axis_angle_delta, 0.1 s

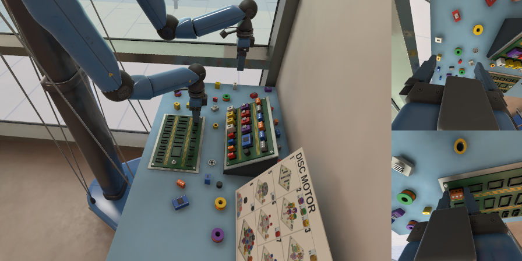R 370 73 39, 0 -1 -100, -2 -100 1, 36. L 550 275 207, 0 0 -100, 0 -100 0, 94. Base. Camera 452 -716 761, -8 69 -72, 99 10 0

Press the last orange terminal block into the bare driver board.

right position: 0.0 0.0 0.0; rotation: -0.99 0.04 -0.14 0.1
left position: 0.0 0.0 0.0
base: 0.0 0.0 0.0
